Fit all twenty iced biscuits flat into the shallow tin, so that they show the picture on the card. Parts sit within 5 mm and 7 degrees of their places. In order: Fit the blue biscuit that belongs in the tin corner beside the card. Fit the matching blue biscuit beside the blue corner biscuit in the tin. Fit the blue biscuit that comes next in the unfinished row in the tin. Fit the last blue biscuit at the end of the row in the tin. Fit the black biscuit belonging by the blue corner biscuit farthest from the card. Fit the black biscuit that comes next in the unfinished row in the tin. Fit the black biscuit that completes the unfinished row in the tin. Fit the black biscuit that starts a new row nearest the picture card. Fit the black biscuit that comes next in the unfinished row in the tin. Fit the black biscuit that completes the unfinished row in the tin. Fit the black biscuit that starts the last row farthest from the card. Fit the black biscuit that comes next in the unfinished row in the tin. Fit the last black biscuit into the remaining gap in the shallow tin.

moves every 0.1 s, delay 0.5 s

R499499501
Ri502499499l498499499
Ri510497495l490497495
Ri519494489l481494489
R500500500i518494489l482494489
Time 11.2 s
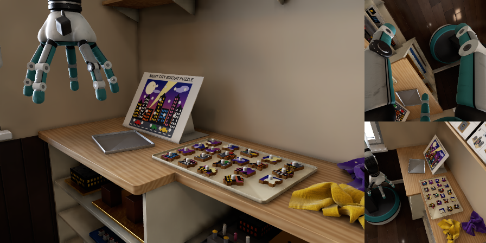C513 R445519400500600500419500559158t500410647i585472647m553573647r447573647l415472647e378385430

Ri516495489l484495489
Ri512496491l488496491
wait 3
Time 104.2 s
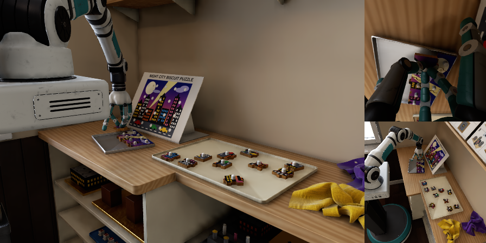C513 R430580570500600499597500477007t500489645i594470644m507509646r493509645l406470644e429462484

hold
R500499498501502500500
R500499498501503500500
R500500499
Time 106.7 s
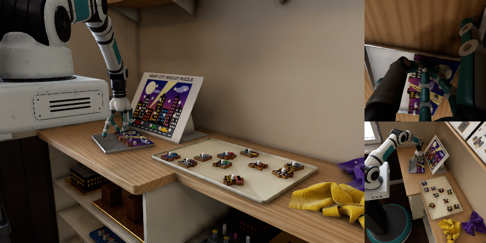C513 R430586570500600500596500474011t500486646i594470644m508511646r492511646l406470644e429465485

R535487463i504499497l493498494
R542493455l496499496
R547497452i504499496
R549499451l498499497
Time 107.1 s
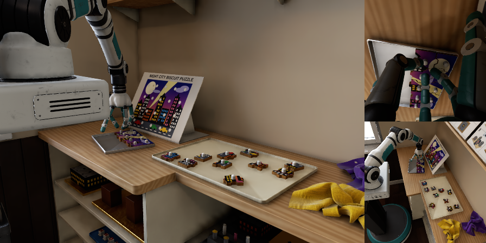C513 R432579568500600501596500473023t500480646i605466636m512515646r489516646l396466637e431456482

R550500452l498499498
R551500453
R552499455
R551499456l496499496
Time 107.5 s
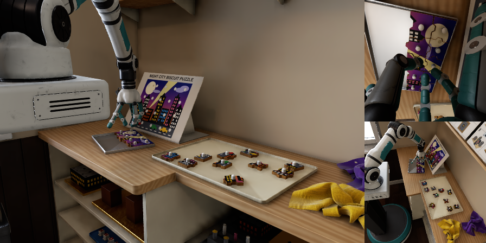C513 R451574549500600501596500473025t500480647i610464631m512517647r488516647l390464632e440442474

R550499456
R550498456
R551498456l496499496
R552498457
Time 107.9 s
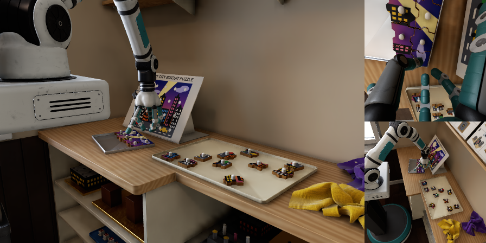C513 R471575531500600501596501473025t500480647i613464629m512517647r488516647l390464632e452434466

R553498459
R554497460
R555498461
R556499461
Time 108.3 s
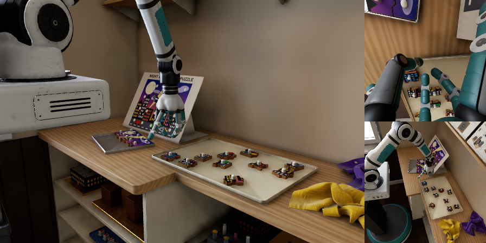C513 R494574513500600501596501473025t500480647i613463629m512517647r488516647l390464632e464431457

R556499461
R556498461
R557499462
R558500464
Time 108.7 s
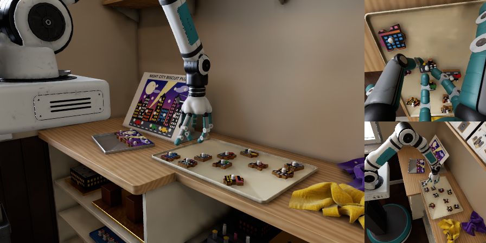C513 R521574493500600501596501473025t500480647i613463629m512517647r488516647l389464631e477431448

R558502465
R555504466
R546508471
R535510478
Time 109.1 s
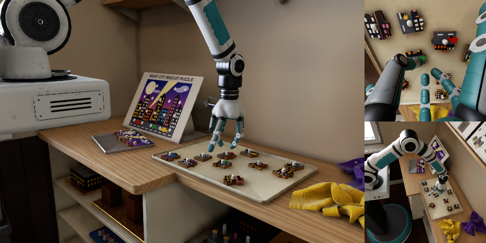C513 R543574479499600501596501473025t500480647i613463629m512517647r488516647l389464631e489436439

R521509487
R510506494
hold
hold
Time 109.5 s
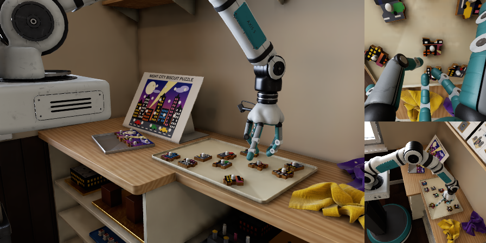C513 R568575464499600501596501473025t500480647i613463629m512517647r488516647l389464631e500447431

R499499500
hold
hold
hold
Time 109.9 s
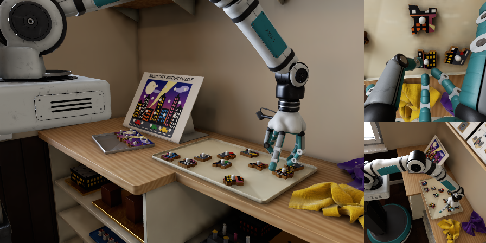C513 R577579460500600500596500473025t500480647i613463629m512517647r488516647l389464631e504452430

hold
R498500500
hold
R499499500
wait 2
R500502499
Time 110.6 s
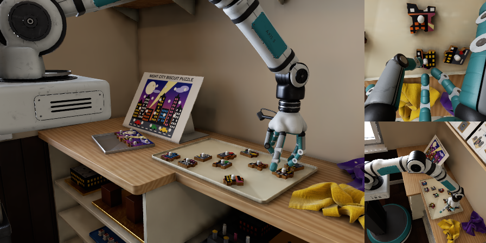C513 R577579460500600500596500473025t500480647i613463629m512517647r488516647l389464631e503452430

R500507499t500502500m499498500r501499500l498499498
R500512499t500503499i499500501m498497499r502498499l499499499
R499514499t500501500i501500500m499498500r501499500l498499498
R499510499t500503500m498496500r502497500
R500505500t500504500m497496500r502497500
